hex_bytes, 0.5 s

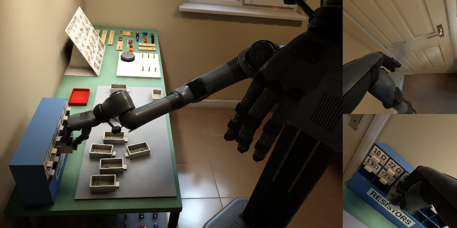R -266 661 658, -32 95 -5, -93 -32 -19, 0, tips 17 41 123, 24 55 124, 6 53 125, -14 43 56. L 159 232 303, 0 100 0, 75 0 66, 96, tips 17 13 122, 29 -106 123, 6 -107 125, -18 -107 121. Camera 812, 6 61 79, 99 -11 0

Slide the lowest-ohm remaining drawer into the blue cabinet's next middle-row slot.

80382D7084E665FACDF707CF6978948148EA8528008E1863800800800800800800800800800000800800800800800800800800800800800800
